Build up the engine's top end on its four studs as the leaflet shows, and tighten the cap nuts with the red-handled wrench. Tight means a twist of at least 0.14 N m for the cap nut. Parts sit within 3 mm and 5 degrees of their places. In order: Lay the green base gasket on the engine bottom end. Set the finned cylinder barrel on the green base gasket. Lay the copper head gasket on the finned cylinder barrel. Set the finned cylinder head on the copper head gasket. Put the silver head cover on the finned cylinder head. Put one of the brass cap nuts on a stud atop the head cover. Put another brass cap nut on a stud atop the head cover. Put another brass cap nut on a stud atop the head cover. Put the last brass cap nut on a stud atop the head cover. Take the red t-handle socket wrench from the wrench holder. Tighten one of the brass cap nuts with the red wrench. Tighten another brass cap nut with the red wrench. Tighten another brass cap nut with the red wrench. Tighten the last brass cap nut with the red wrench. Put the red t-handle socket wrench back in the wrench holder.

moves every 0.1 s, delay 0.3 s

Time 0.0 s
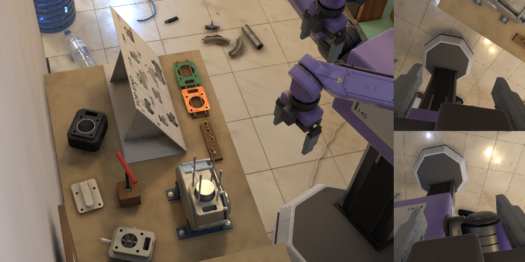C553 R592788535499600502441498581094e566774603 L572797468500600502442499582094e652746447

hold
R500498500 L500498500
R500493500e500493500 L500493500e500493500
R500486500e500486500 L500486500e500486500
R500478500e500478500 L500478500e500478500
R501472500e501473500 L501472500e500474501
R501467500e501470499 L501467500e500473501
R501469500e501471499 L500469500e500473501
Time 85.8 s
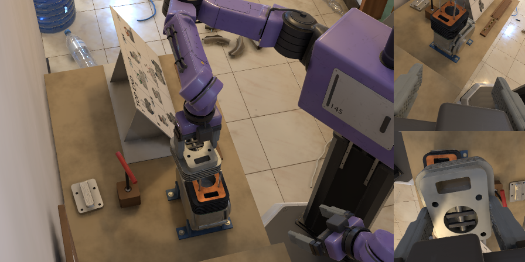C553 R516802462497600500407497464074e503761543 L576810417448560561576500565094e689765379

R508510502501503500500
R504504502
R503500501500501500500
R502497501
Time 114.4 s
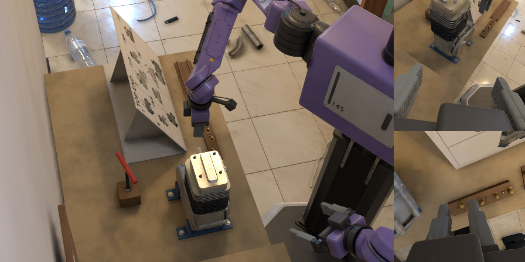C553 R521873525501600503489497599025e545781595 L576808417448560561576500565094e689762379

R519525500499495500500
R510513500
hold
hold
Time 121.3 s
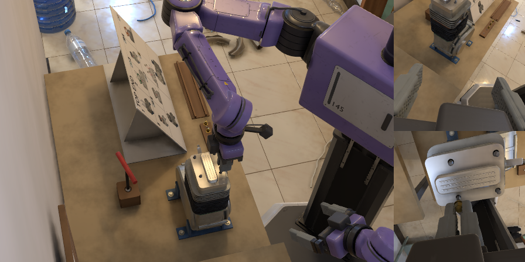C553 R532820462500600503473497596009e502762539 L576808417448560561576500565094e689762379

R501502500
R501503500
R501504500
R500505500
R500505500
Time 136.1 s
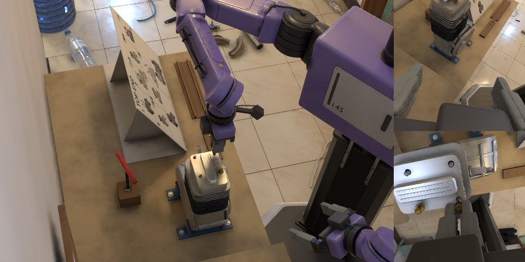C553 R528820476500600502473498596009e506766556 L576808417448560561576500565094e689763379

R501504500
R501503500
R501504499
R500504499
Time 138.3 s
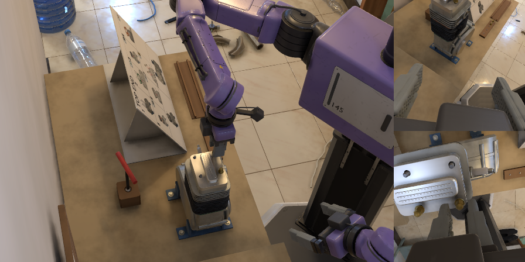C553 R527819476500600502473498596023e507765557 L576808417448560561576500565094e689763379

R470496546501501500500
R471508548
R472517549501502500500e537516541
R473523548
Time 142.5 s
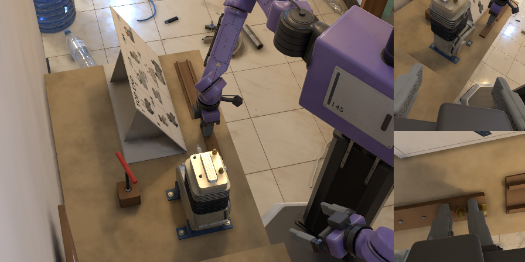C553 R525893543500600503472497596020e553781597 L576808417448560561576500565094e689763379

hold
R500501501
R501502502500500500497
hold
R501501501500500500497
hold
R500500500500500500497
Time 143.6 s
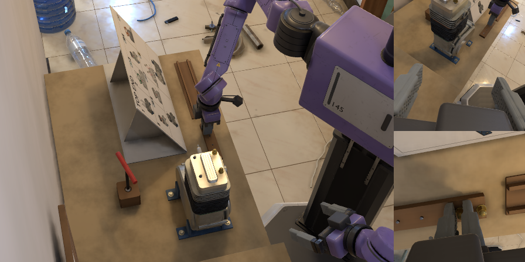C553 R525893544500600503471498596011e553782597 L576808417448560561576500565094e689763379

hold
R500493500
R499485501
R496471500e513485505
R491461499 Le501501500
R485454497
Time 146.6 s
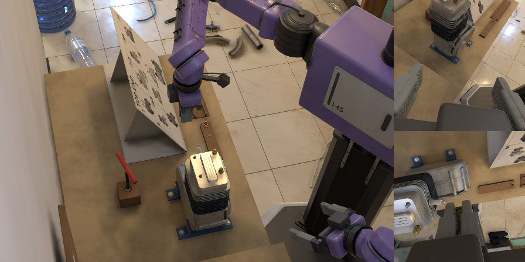C553 R508812489500600503472497596009e513768569 L576808417448560561576500565094e689763379

R511510446
R509518453
R507523461
R505523474
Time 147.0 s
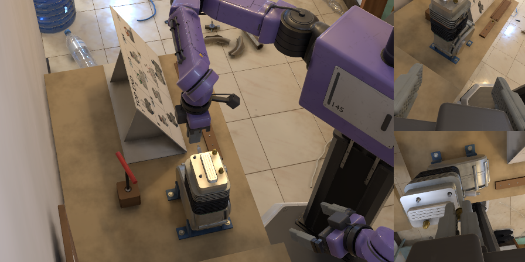C553 R514811471500600503472497596009e504766550 L576808417448560561576500565094e689763379

R504518484
R502511492
hold
hold
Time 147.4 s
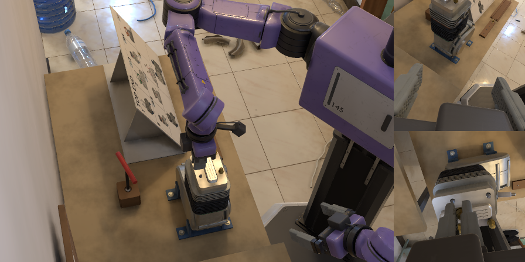C553 R516818459500600504472497596009e502768539 L576808417448560561576500565094e689763379

hold
hold
R499501500
R499503500
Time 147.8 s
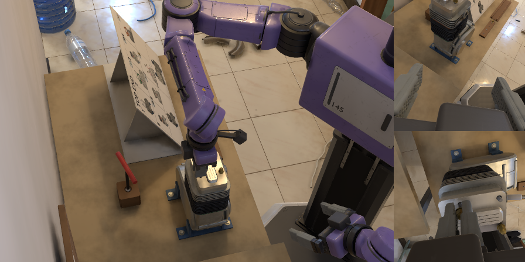C553 R517820457500600503472497596009e502768539 L576808417448560561576500565094e689763379

R499504500
R500505501
R500505501
R500505501
hold
R500503500
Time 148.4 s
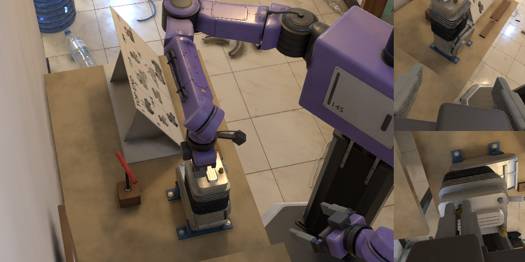C553 R516821457500600503472497596009e502769539 L576808417448560561576500565094e689763379

R501503500
R501503500
R501503500
R500503499
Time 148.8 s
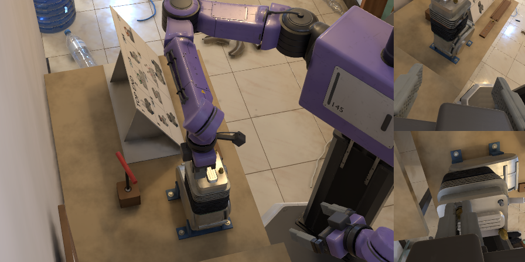C553 R516823458500600503472497596009e502769539 L576808417448560561576500565094e689763379

hold
hold
hold
R501501499500500500514
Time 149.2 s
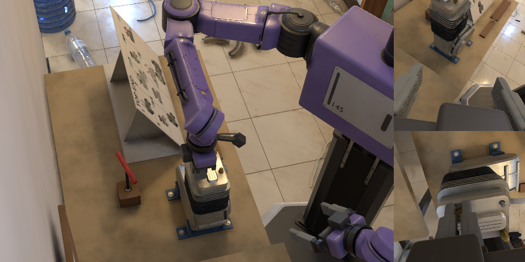C553 R517823458500600503472497596009e502769539 L576808417448560561576500565094e689763379

hold
hold
hold
hold
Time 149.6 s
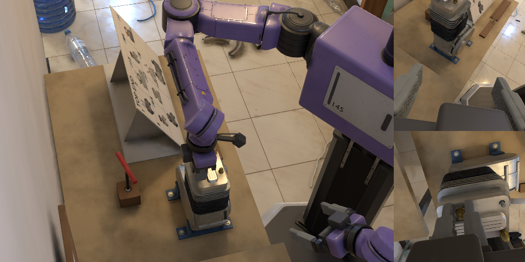C553 R517824457500600503472497596023e502769539 L576808417448560561576500565094e689763379

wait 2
R499494501
R499487501
R498477505
R497470511
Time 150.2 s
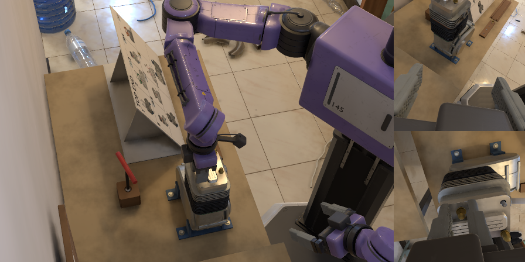C553 R517824457500600503472498596023e502769539 L576808417448560561576500565094e689763379

R494471526
R492476540
R490485550
R489492554
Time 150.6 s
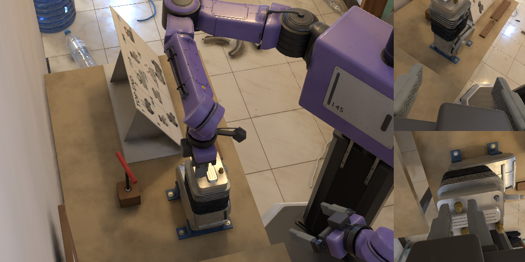C553 R516816459500600502472498596023e502766542 L576808417448560561576500565094e689763379

R488499556
R488504557
R489510556
R489515556e538509550
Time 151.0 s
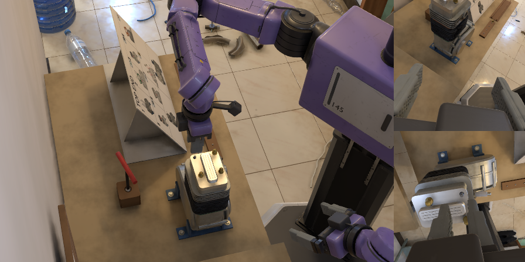C553 R512811475500600502472498596023e508766560 L576808417448560561576500565094e689763379

R489520555
R488523556
R490526554e546503539
R492529552
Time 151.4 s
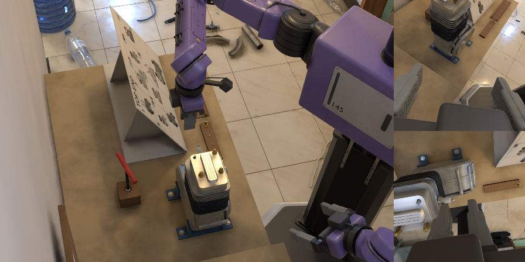C553 R508814494500600502472498596023e520770578 L576808417448560561576500565094e689762379

R494533549
R495536546
R497538544
R498538543
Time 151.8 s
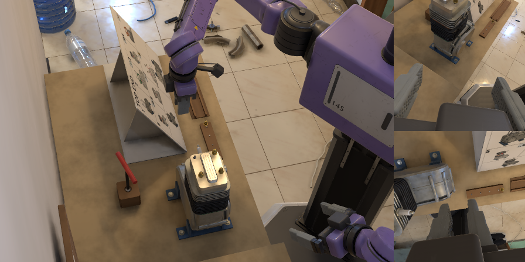C553 R504823512500600502472498596023e536771591 L576808417448560561576500565094e689762379

R499539541
R502541539
R508542536
R514543533
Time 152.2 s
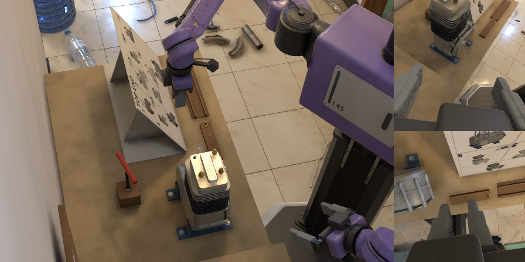C553 R502836527500600502472498596023e548771597 L576808417448560561576500565094e689762379

R519543529e519488505
R524544525e510479502 Le501504500
R527546520
R528547516
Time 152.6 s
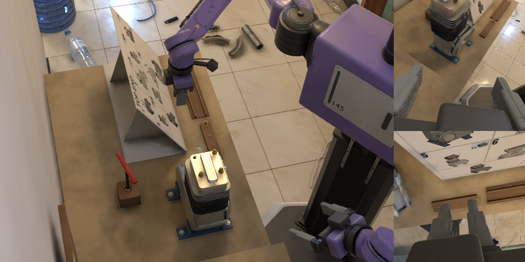C553 R505851539500600502472498596023e557771599 L576808417448560561576500565094e689762379

R527546513
R526545512
R526546510
R524546508
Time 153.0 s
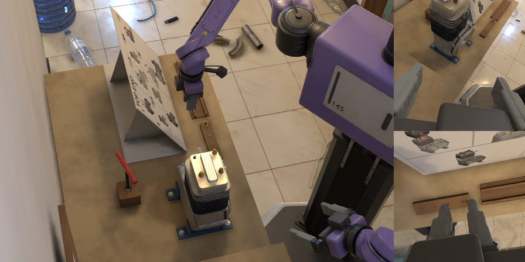C553 R513866546500600503472497596023e558767600 L576808417448560561576500565094e690763379

R519538506
R513528504
R507515503
hold
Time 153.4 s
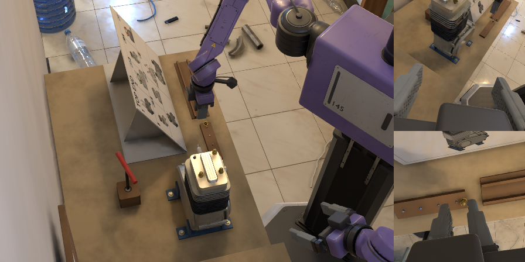C553 R522882549500600503472497596023e556771599 L577808417448560561576500565094e690763379

hold
hold
R500501501500500500497
R499503501
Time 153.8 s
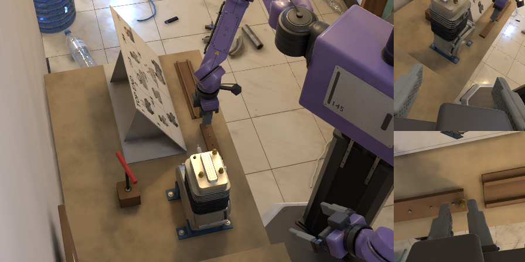C553 R524888550500600503472498596023e555773599 L576808417448560561576500565094e689763379

R499505501
R499507501
R499509502
R499510502
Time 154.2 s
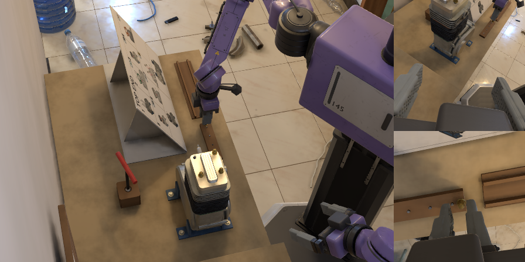C553 R524888551500600503472497596020e554773599 L576808417448560561576500565094e689763379

R499510501500500500503
R499509500
R499507500500500500497
R499505501
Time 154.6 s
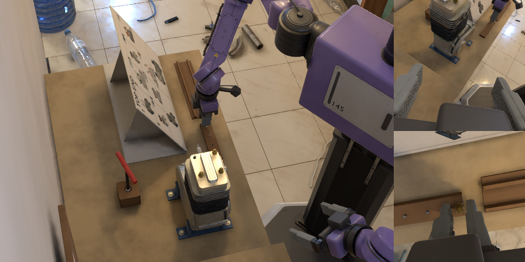C553 R524891551500600503472498596020e553775598 L576808417448560561576500565094e689763379

hold
hold
hold
hold
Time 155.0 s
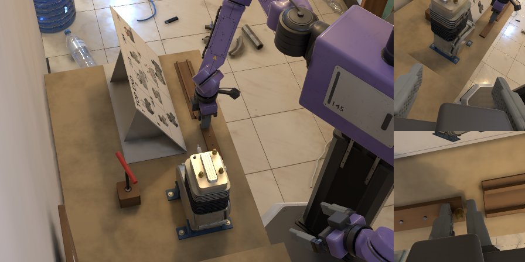C553 R523894551500600503472498596020e551776598 L576808417448560561576500565094e689763379

R500500500500500500503
hold
R500500499499500500497
hold
R500500500500500500500
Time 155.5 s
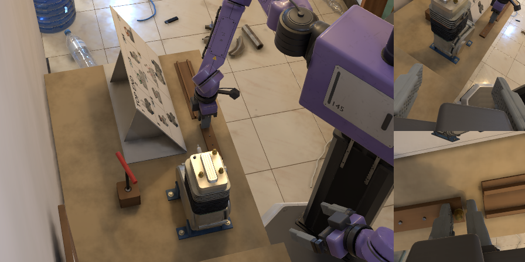C553 R523894552500600503472498596023e551776598 L576808417448560561576500565094e689763379

R500500500
hold
hold
R501499499e503502501
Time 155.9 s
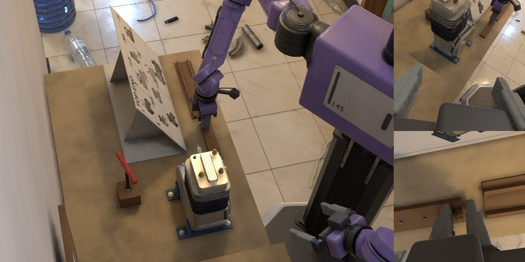C553 R523894551500600502472498596020e552776598 L576808417448560561576500565094e689763379

R501499498500500500497
hold
R501500500500500500497
hold
R500500500500500500497
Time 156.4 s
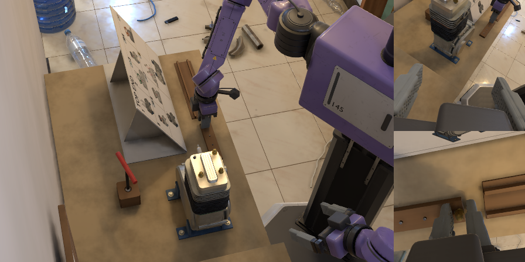C553 R523893551500600502472498596017e552776598 L576808417448560561576500565094e690764379

R500500500
R500500500500500500497
R500500500
hold
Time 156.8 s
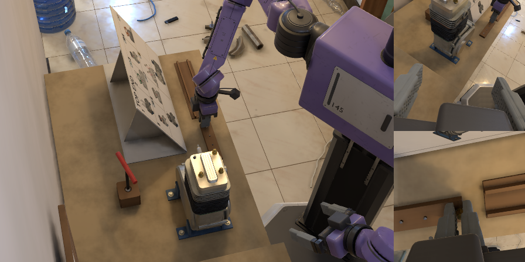C553 R523894551500600502472498596011e552776598 L576808417448560561576500565094e690764379

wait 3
R500493500
R499485501
R496471499
R491460497
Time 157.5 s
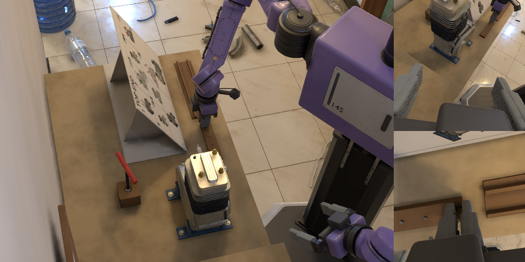C553 R523893551500600502472498596009e552776598 L576808417448560561576500565094e690764379

R484453494e513479503
R479451493
R474451492
R471452490
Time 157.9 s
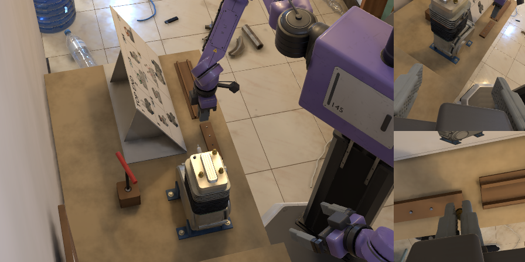C553 R521881550500600502472498596009e556769599 L576808417448560561576500565094e690764379

R469453488
R468455485
R469455482
R471455479
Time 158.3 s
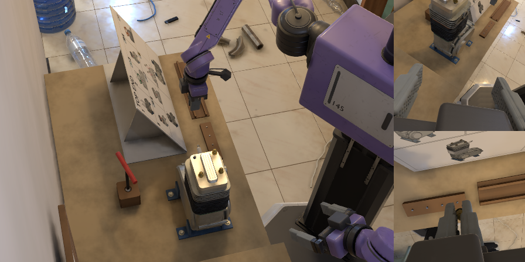C553 R512865547500600502472498596009e557765599 L576808417448560561576500565094e689763379

R477455475
R485456470
R493458464
R499459459
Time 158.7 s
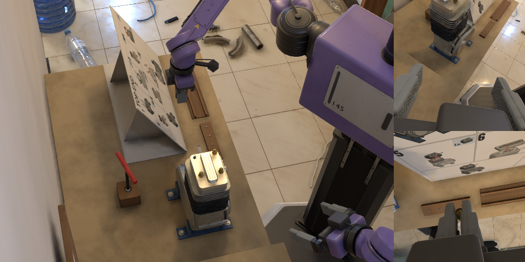C553 R502850540500600502472498596009e553764598 L576808417448560561576500565094e689763379

R504460456
R507460455
R509461454
R508462453
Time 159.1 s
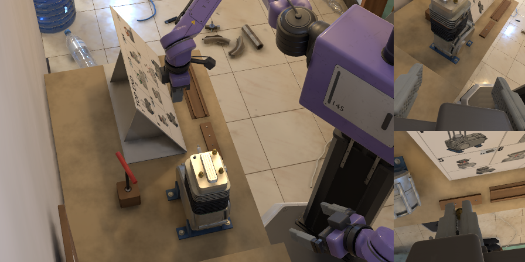C553 R501836528500600502472498596009e546764596 L576808417448560561576500565094e689763379

R507465452
R507468452
R508471450
R509474449
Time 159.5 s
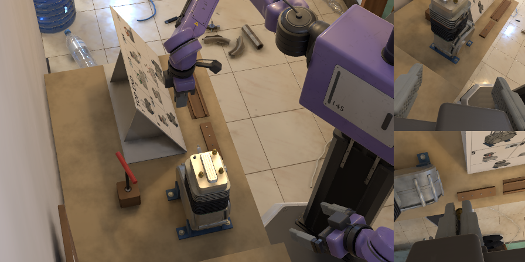C553 R504823512500600503472497596009e534766589 L576808417448560561576500565094e689763379

R510479448
R511484448
R511493450
R510501452e470507454
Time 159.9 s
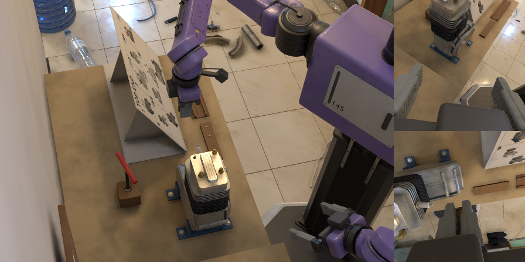C553 R508814495500600503472497596009e519767577 L576808417448560561576500565094e689763379

R508512457
R507521464
R505522475
R504519484
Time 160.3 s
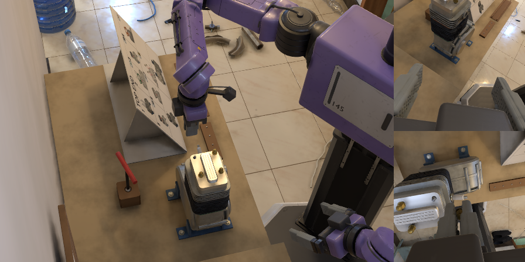C553 R511813479500600503472497596009e508769561 L576808417448560561576500565094e690764379

R502512492
hold
hold
hold
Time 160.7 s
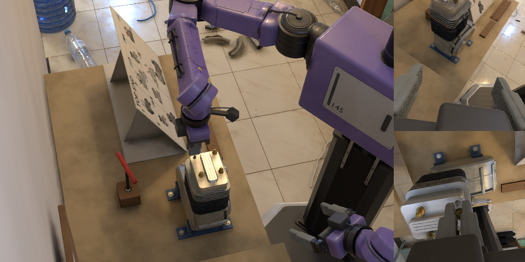C553 R513820472500600503472497596009e506771554 L576808417448560561576500565094e690764379

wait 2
R499501501
R499502500
R499504500
R499504499
R499504499
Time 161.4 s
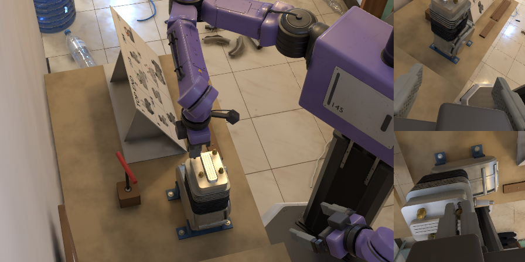C553 R513820472500600502472498596009e506771554 L576808417448560561576500565094e690764379

R499503499
hold
R499501500
hold
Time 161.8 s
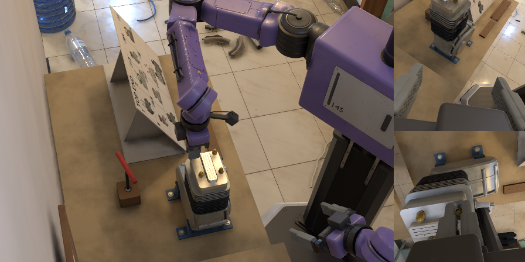C553 R513822471500600502472498596009e505771554 L576808417448560561576500565094e690764379

hold
hold
R501501500
R501502500
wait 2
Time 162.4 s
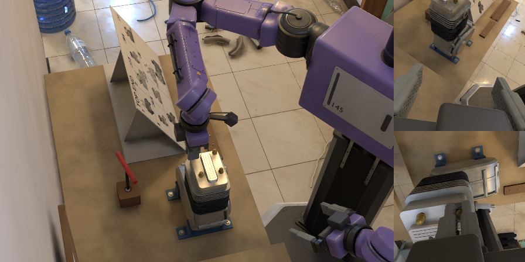C553 R512822471500600502472498596009e505772554 L576808417448560561576500565094e690764379

hold
R501500501
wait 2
R501500500
R501501499
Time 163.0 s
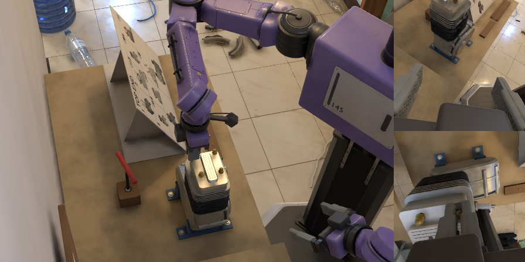C553 R513823472500600502472498596009e506772554 L576808417448560561576500565094e690764379

R501502499
R500502499
R500502500
hold
hold
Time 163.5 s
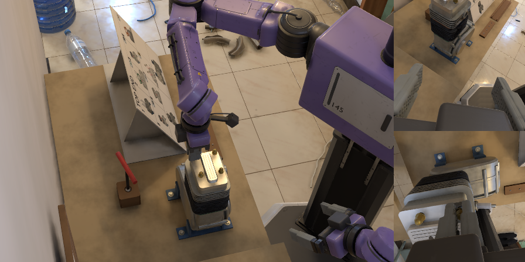C553 R513823471500600502472498596009e505772554 L576808417448560561576500565094e690764379

hold
hold
R501500499500500500514
hold
R501499499
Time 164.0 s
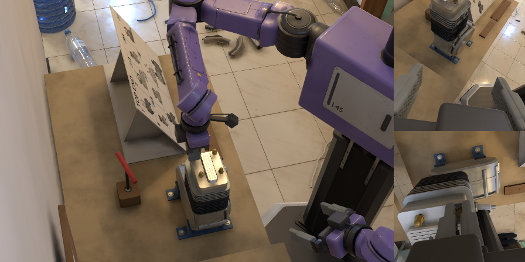C553 R513824471500600502472498596009e505772554 L576808417448560561576500565094e690764379

R500499500
hold
hold
hold
hold
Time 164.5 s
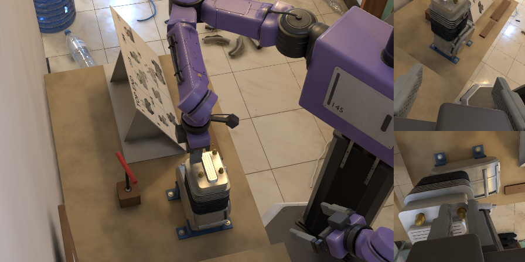C553 R513823471500600503472498596023e505772554 L576808417448560561576500565094e690764379

R500495500
R499489500500501500500
R497481501500503500500
R494477503500506500515
R486478505500510500500
R479484507500513500500
